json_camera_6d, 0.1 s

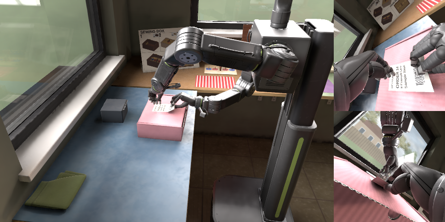R 27 -27 1290, -80 42 43, -55 -79 -27, 0, tips 12 33 104, 18 39 105, 3 41 103, -10 42 101, -23 41 91. L -39 -42 1294, 1 82 57, 31 54 -79, 0, tips 11 -56 95, 17 -34 102, 3 -39 102, -10 -42 102, -23 -44 91. Base. Camera 753, -1 -85 -52
{"right": {"position": [0.027, -0.027, 1.290], "rotation": [-0.226, 0.450, -0.864, -0.554, -0.789, -0.267], "gripper": 0.000, "thumb": [0.012, 0.033, 0.104], "index": [0.018, 0.039, 0.105], "middle": [0.003, 0.041, 0.103], "ring": [-0.010, 0.042, 0.101], "little": [-0.023, 0.041, 0.091]}, "left": {"position": [-0.039, -0.042, 1.294], "rotation": [0.951, -0.179, 0.251, 0.308, 0.537, -0.786], "gripper": 0.000, "thumb": [0.011, -0.056, 0.095], "index": [0.017, -0.034, 0.102], "middle": [0.003, -0.039, 0.102], "ring": [-0.010, -0.042, 0.102], "little": [-0.023, -0.044, 0.091]}, "base": [0.000, 0.000, 0.000]}

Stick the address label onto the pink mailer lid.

{"right": {"position": [0.028, -0.025, 1.291], "rotation": [-0.226, 0.450, -0.864, -0.555, -0.788, -0.266], "gripper": 0.000, "thumb": [0.015, 0.048, 0.098], "index": [0.016, 0.028, 0.099], "middle": [0.004, 0.036, 0.100], "ring": [-0.010, 0.042, 0.101], "little": [-0.024, 0.041, 0.091]}, "left": {"position": [-0.039, -0.039, 1.300], "rotation": [0.951, -0.178, 0.252, 0.308, 0.539, -0.784], "gripper": 0.000, "thumb": [0.017, -0.070, 0.085], "index": [0.015, -0.022, 0.095], "middle": [0.004, -0.036, 0.100], "ring": [-0.010, -0.042, 0.102], "little": [-0.023, -0.044, 0.091]}, "base": [0.000, 0.000, 0.000]}
